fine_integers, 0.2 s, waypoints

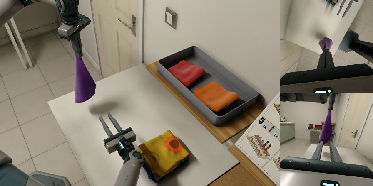R 539 -131 220, 3 100 -3, 100 -3 0, 29. L 547 105 426, 0 0 -100, -84 -55 0, 3. Base. Camera 296 -793 1115, 37 58 -73, 84 -54 0
53878,-13143,22019,-12565,-12192,-12183,2943,54731,10515,42618,-27633,14907,41,265,0,0,0

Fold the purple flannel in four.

53882,-13143,22033,-12565,-12190,-12185,2943,54718,10548,42645,-25918,17710,58,0,-4,5,3
